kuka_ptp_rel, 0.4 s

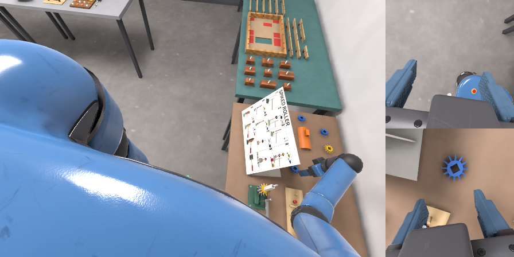R joints 20 22 64 7 -84 -72, 547 -362 901, 7 10 -99, 78 -63 -1, 70. L joints 87 -10 128 24 -106 -58, 182 517 1057, 40 15 -91, 34 -94 0, 94. Torso joints 842. Base. Camera 84 32 1747, 39 23 -89, 51 -86 0

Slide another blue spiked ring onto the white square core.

R: PTP_REL {A1 -2.39, A2 8.52, A3 -22.50, A4 0.44, A5 14.30, A6 -0.88}
L: PTP_REL {A1 0.14, A2 -0.03, A3 0.05, A4 0.07, A5 -0.05, A6 -0.09}
